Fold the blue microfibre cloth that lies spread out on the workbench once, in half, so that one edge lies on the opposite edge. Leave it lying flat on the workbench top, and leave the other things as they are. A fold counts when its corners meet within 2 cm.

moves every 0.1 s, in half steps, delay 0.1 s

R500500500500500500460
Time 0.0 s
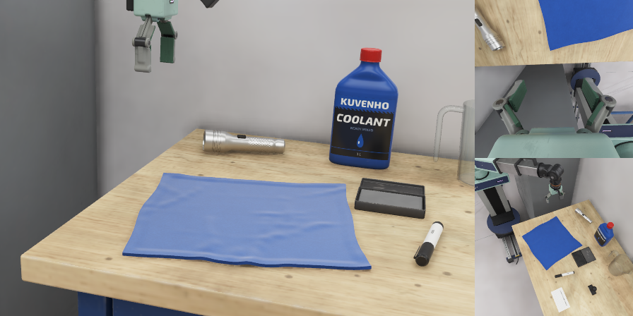C517 R467546520500600500473500404096e444495511

R503514499500498500460
R507536498500494500460
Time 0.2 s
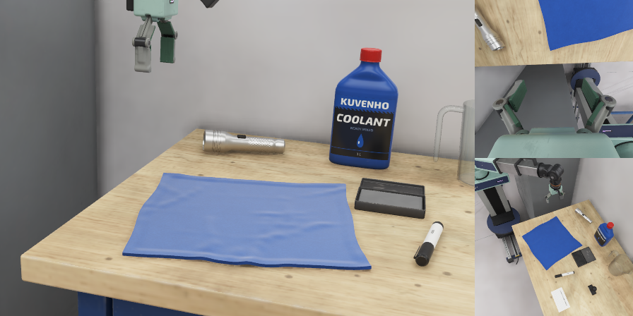C517 R467546520500600500474500404096e444495511

R511564498500490500500
R516586497500486500462
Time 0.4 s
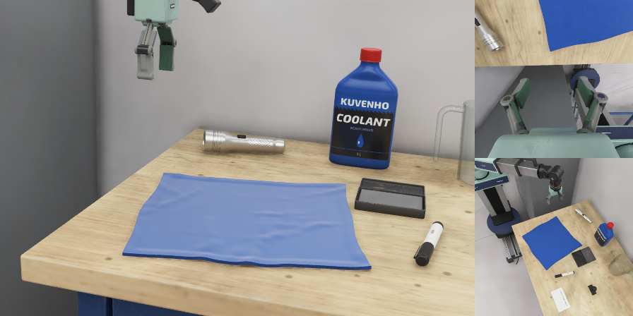C517 R467549520500600500475500403073e445496511

R518602498500482500500
R520610497500480500500
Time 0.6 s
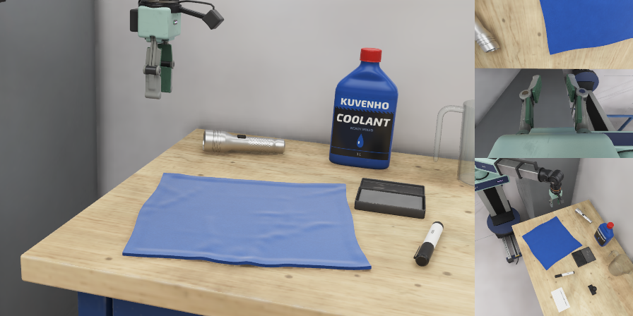C517 R469556520500600500479500402046e446502510

R520610497500482500500
R518604496500484500500
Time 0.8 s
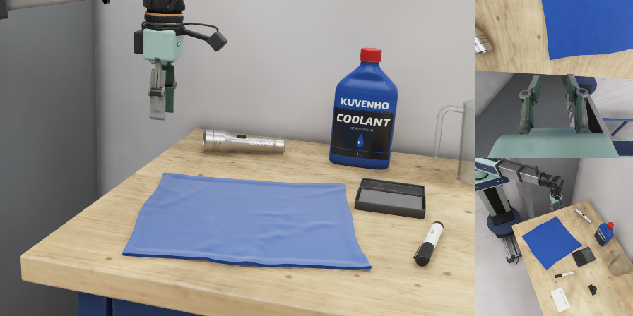C517 R470565519500600500485500401046e447510510

R516588497500486500500
R512570496500488500500
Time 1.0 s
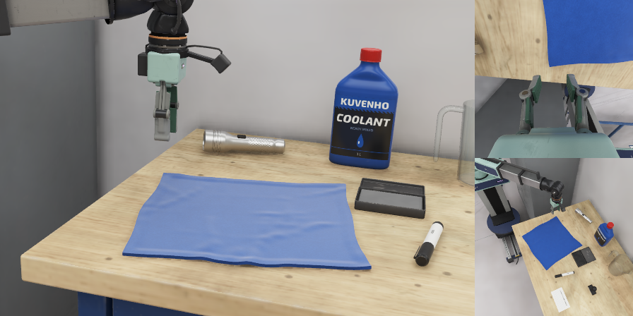C517 R472575519500600500490500400046e449520510

R510548497501492498500
hold
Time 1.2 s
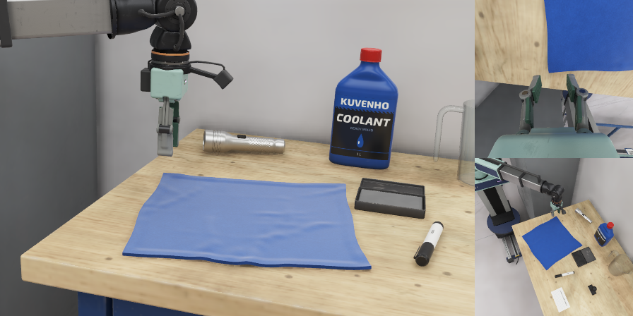C517 R473580519500600500493500400046e450525510

hold
R500502500500498500500
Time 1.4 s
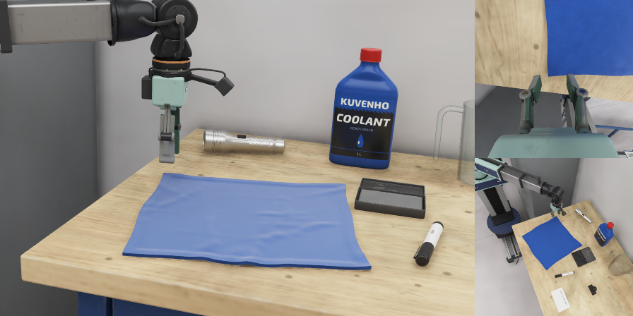C517 R473581519500600500494500400046e450526510

hold
hold
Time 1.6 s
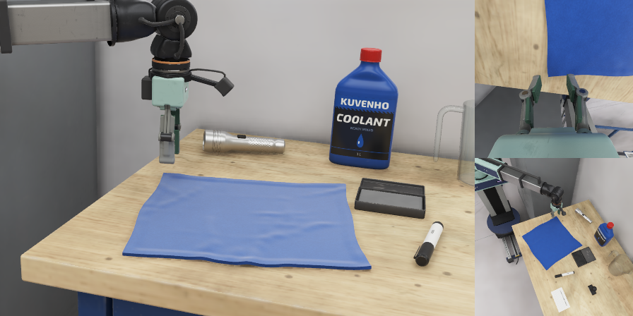C517 R473581519500600500494500400046e450526510

hold
R500516500500502500490
R500532500
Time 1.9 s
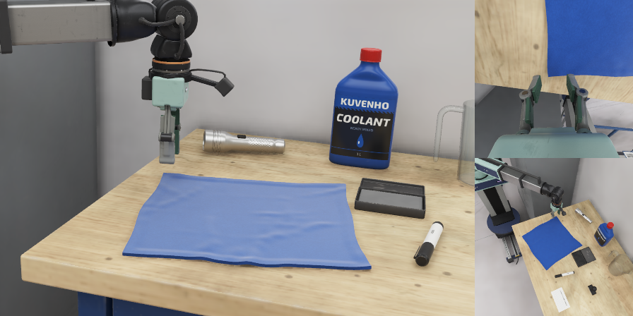C517 R473581519500600500494500400046e450526510

R502544501
R502546501
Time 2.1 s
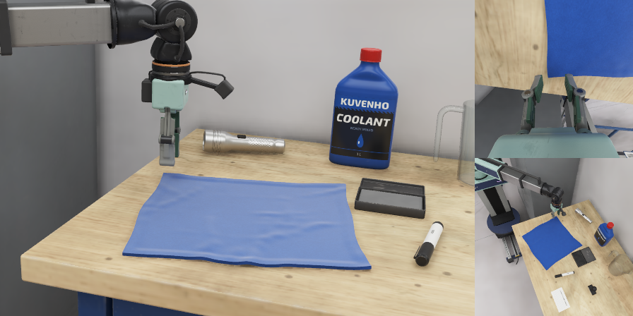C517 R473583519500600500494500400036e450527510

R500538500
R501528498500500500490
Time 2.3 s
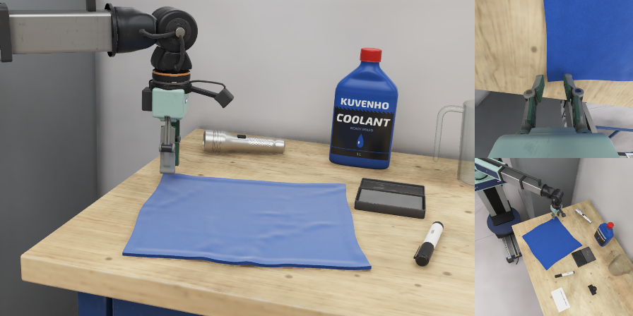C517 R473588519500600500494500400036e450532510

R500516494
R500510489500500500490
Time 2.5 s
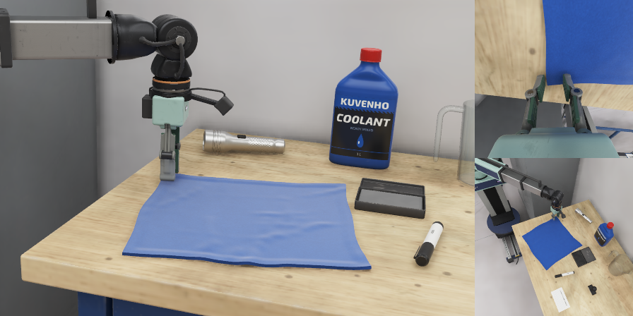C517 R473590519500600500493500400026e450533510

R500508487500500500490
R498508487500500500492
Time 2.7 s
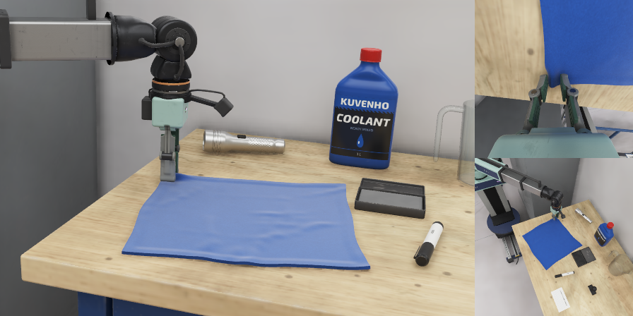C517 R473590518500600500493500400016e450533509

R499508485500500500492
R499508485
